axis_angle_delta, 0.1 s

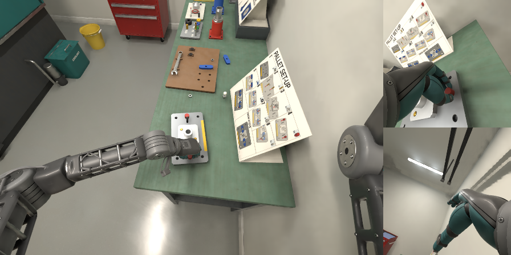R 604 -151 1692, 90 23 -37, 38 -1 92, 96, tips 15 -12 123, 21 106 124, 4 106 125, -13 107 122. L 461 41 947, 8 3 -100, -43 90 -1, 15, tips 15 -31 125, 24 -61 126, 6 -62 125, -10 -43 56. Base. Head 6 60. Camera 226 7 1598, 49 5 -87, 11 -99 0

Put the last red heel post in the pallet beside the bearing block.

right position: 0.0 0.0 0.0; index: 0.0 0.0 0.0; ring: 0.0 0.0 0.0
left position: 0.0 0.0 -0.3; rotation: -0.88 -0.37 -0.30 0.1; gripper: 0.0; thumb: 0.1 -0.8 -0.2; index: -0.1 0.6 -0.2; middle: 0.0 0.2 -0.1; ring: 0.0 0.0 0.0
base: 0.0 0.0 0.0
